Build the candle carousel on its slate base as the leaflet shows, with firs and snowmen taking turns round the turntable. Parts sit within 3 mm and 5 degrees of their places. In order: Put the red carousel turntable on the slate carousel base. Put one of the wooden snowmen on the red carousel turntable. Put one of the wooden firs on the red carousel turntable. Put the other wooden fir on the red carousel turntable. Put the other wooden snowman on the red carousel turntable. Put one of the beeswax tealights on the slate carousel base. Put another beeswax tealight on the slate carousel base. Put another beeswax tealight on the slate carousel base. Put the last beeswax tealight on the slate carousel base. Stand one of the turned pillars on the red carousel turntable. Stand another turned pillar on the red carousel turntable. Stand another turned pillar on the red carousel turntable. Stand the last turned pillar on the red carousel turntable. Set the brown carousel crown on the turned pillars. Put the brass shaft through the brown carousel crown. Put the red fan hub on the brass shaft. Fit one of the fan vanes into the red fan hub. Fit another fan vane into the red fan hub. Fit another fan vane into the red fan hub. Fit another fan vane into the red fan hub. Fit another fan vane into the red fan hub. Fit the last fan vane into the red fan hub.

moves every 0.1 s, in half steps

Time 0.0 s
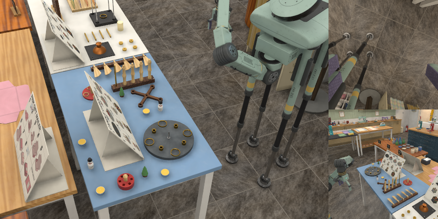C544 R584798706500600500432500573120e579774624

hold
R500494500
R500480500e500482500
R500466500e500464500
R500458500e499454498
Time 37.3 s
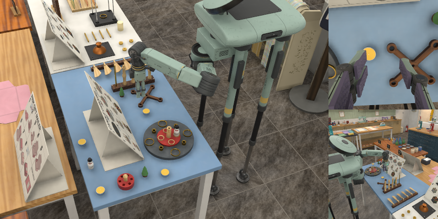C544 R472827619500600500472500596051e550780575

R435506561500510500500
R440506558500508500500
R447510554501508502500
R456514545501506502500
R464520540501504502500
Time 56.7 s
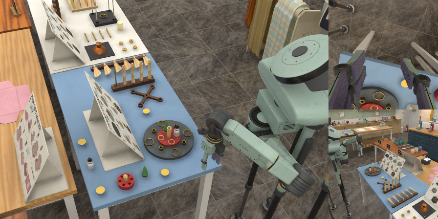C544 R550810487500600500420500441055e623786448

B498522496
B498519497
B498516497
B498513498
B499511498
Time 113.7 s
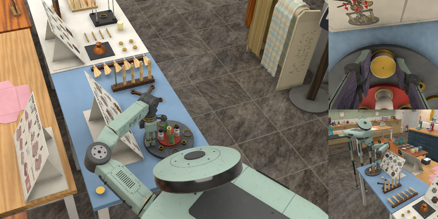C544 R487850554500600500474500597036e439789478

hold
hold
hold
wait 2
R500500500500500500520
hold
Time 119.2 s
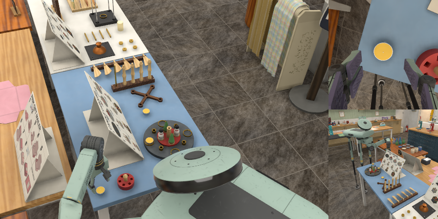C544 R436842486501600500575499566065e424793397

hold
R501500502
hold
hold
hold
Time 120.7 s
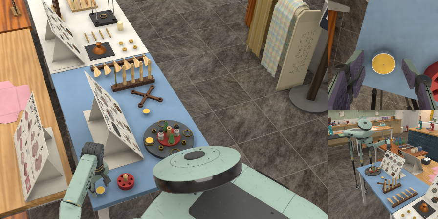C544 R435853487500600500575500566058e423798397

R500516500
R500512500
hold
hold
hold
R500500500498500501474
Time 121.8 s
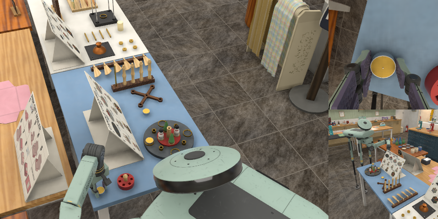C544 R435855487500600500575500566036e423799398

hold
hold
R500500500500500500494
hold
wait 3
R500488500
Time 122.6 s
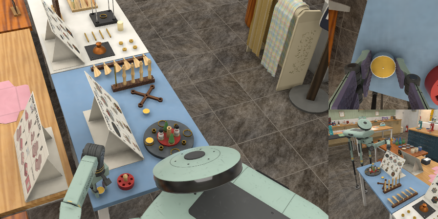C544 R435854487500600500575500566036e423799398

R500476500
R499464498
R502458499
R506452498500502500500
R513452499
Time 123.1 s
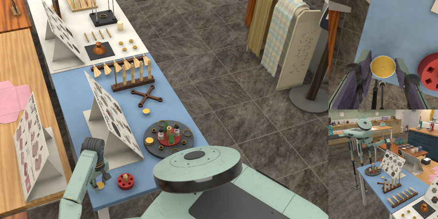C544 R435844487500600500576500565036e424795398

R525454498500504500500
R538454497500508500500
R556458497499510498500
R569462500499510498500
R575472513499512498500
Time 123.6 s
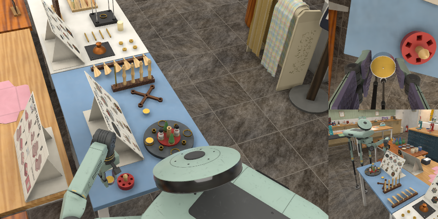C544 R446834486500600500580500561036e425788400

R581480522499514498500e498470544
R582492531499512498500e498470556
R585498536502512499500e499472565
R585502540502512499500e499474572
R587500542502514499500e493494588
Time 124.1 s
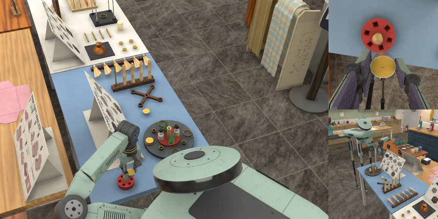C544 R470831495500600500587501550036e425780415

R585502543500514500500e491510601
R580502546501512497500e500504600
R572506553501510497500e505508604
R569508558502510499500e510518611
R567510564500510500500e520512608
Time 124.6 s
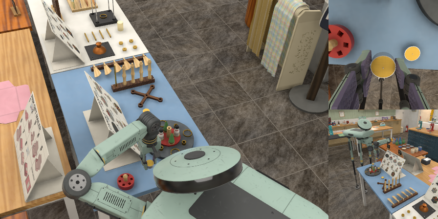C544 R490833508500600499591500541036e425782443

R567510566500510500500
R567510566502510499500
R565510567502510499500
R561510565502508499500
R560510564503508501500e539526587
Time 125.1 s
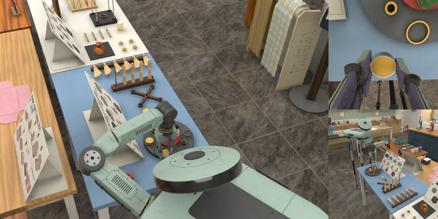C544 R507835525500600499594501533036e436782467

R556514557503508501500e537536579
R550520551502506499500
R537524543
R526524533
R518528524
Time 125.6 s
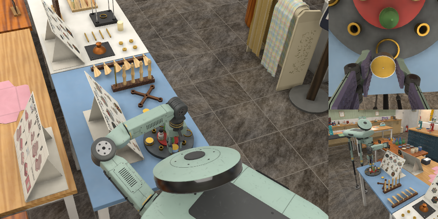C544 R518841536500600499596500530036e445788483

R513528516
R505524508
R500520504
R501518502
R500512500
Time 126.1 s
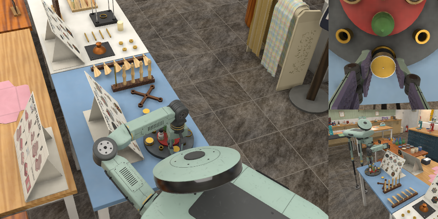C544 R519847538500600500595500530036e446790485

R500506500
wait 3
R500500500
R498502501
R498504501501502502500
R497504502
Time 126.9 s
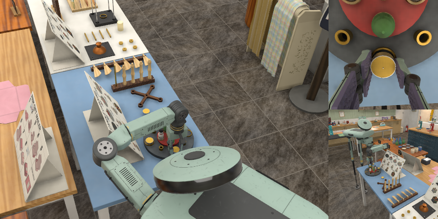C544 R519847538500600500596500530036e445791485

R498504501
R498506501
R500508500
R500506500
R500506500
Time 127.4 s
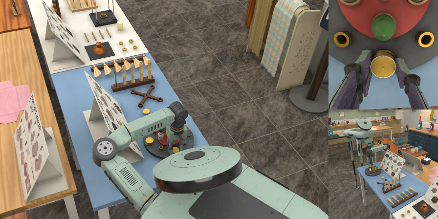C544 R518849539500600500596500529036e445792485

R500506500
R500500500
hold
hold
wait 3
R500500500500500500520
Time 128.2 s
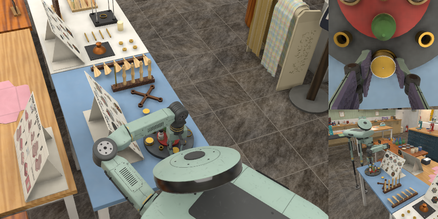C544 R518849539500600500596500529036e445792485

hold
hold
hold
hold
hold
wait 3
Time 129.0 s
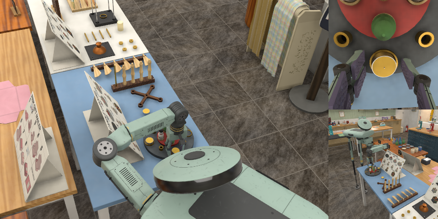C544 R518849539500600500596500529056e445792485

R500492500
R499482498
R501470497
R502464499
R500460500
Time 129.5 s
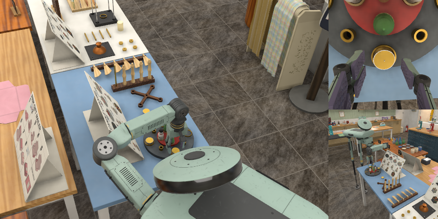C544 R518843538500600500596500529056e446789485

R499460498
R498468497
R499478498
hold
R500496500
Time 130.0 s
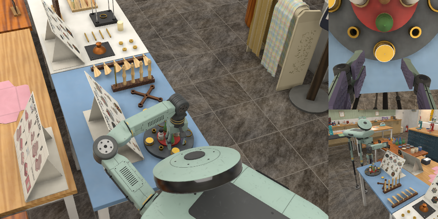C544 R518836538500600500596500529056e446786484

hold
hold
R495500489500492500509
R489498476500484500500
R483496463500476500500
R481498455500472500500
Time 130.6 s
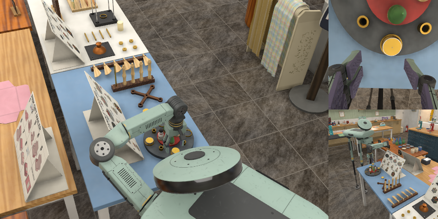C544 R516836532499600500591500541065e444785480

R478500452500470500500
R477502450500468500500
R477506450498466501500e471506462
R478510455497466499500e470524472
R477514458499466498500e470522469
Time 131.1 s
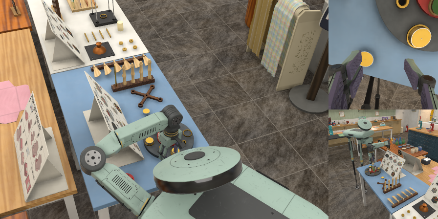C544 R510837520500600500575500566065e436785470

R479516461500468500500e476506466
R483516463500472500500
R487516468498476501500
R488512474497480499500
R491508482500484500500
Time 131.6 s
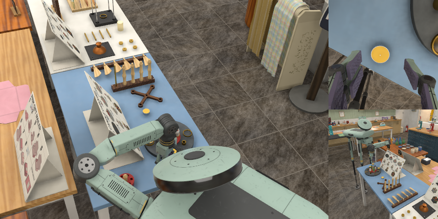C544 R506841512500600500558500581065e431786462

R495504492500492500500
hold
hold
R499506498500500500493
R501512497
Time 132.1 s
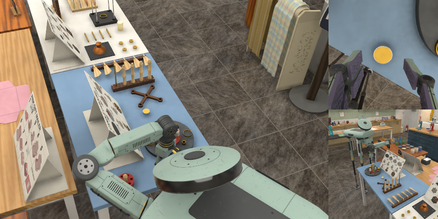C544 R505842511499600500556500583061e430786461

R501518497
R503522498499500498500
R503526498
R502528499
R500528500500498500500
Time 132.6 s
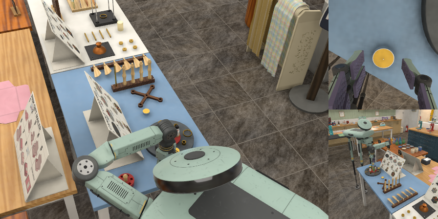C544 R506849510500600500556500583058e430788461

R500528500
R499524498
R501520497
R500516500
R500512500
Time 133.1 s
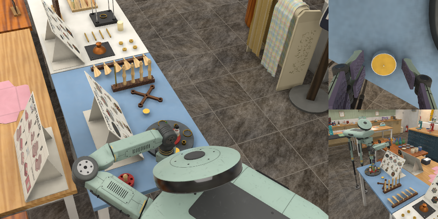C544 R506854510500600500556500583058e429791462

hold
R500502500
hold
hold
R500500500500500500474
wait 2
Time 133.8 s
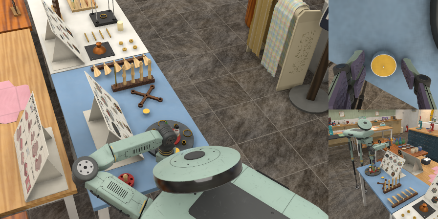C544 R506855510500600500556500583054e429791462

hold
hold
hold
hold
hold
R500500500500500500494
